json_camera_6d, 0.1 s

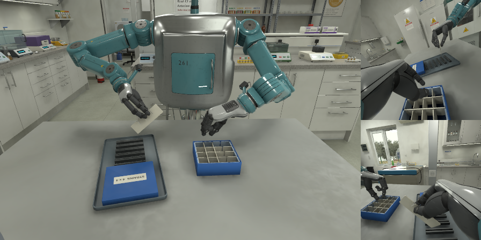R -119 -25 757, 70 71 8, -14 25 -96, 0, tips 15 39 124, 21 52 126, 4 53 125. L 90 40 704, -33 72 61, 88 0 48, 4, tips 15 -33 125, 16 -60 126, 6 -43 73. Base. Camera 438, 0 -91 -42
{"right": {"position": [-0.119, -0.025, 0.757], "rotation": [0.696, -0.664, -0.271, -0.140, 0.246, -0.959], "gripper": 0.000, "thumb": [0.015, 0.039, 0.124], "index": [0.021, 0.052, 0.126], "middle": [0.004, 0.053, 0.125]}, "left": {"position": [0.090, 0.040, 0.704], "rotation": [-0.345, -0.694, 0.632, 0.879, -0.002, 0.478], "gripper": 0.004, "thumb": [0.015, -0.033, 0.125], "index": [0.016, -0.060, 0.126], "middle": [0.006, -0.043, 0.073]}, "base": [0.000, 0.000, 0.000]}

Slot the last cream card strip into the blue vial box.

{"right": {"position": [-0.107, -0.031, 0.748], "rotation": [0.571, -0.751, -0.332, -0.220, 0.250, -0.943], "gripper": 0.000, "thumb": [0.015, 0.046, 0.122], "index": [0.020, 0.047, 0.124], "middle": [0.004, 0.052, 0.125]}, "left": {"position": [0.081, 0.031, 0.702], "rotation": [-0.376, -0.780, 0.501, 0.818, -0.025, 0.574], "gripper": 0.004, "thumb": [0.015, -0.033, 0.125], "index": [0.016, -0.060, 0.126], "middle": [0.006, -0.043, 0.074]}, "base": [0.000, 0.000, 0.000]}
